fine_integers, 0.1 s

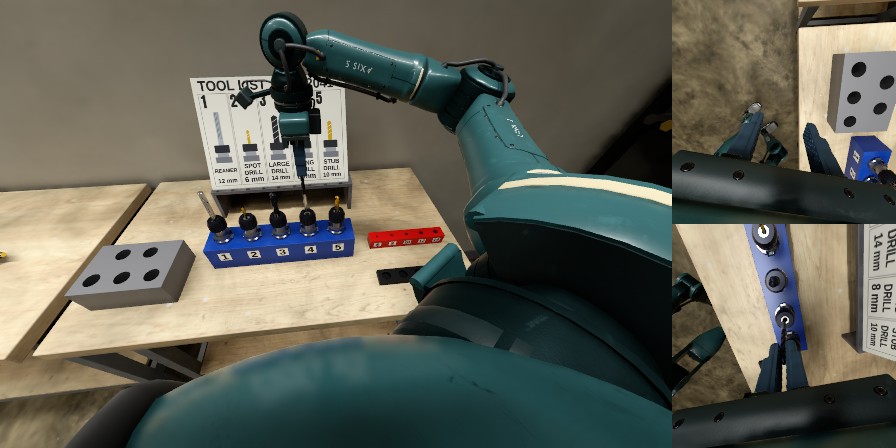R 453 -262 1077, 0 0 -100, 83 -56 0, 7. L 493 266 1052, 0 0 -100, 64 -77 0, 50. Base. Head -40 46. Camera 91 -52 1334, 53 -45 -72, -64 -76 0
45338,-26246,107746,-27702,-14738,36,674,49280,26629,105165,-29510,-10739,-21,4985,0,0,0,-7004,7983

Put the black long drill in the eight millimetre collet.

45269,-26323,107146,-27713,-14752,-21,40,49264,26626,105181,-29521,-10746,-47,4985,1,-1,3,-6994,7984
